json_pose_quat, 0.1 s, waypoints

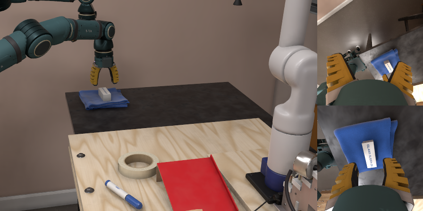R 616 203 70, 0 0 -100, 100 9 0, 55. L 580 398 172, 0 0 -100, 82 -57 -1, 87. Camera 366 -1428 629, 26 89 -37, 96 -27 3
{"right": {"position": [0.616, 0.203, 0.070], "rotation": [0.002, 0.674, 0.739, 0.001], "gripper": 0.055}, "left": {"position": [0.580, 0.398, 0.172], "rotation": [0.003, -0.887, -0.462, 0.001], "gripper": 0.087}}

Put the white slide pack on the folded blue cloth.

{"right": {"position": [0.614, 0.199, 0.076], "rotation": [0.003, 0.669, 0.743, 0.001], "gripper": 0.053}, "left": {"position": [0.579, 0.398, 0.173], "rotation": [0.001, -0.890, -0.457, -0.001]}}
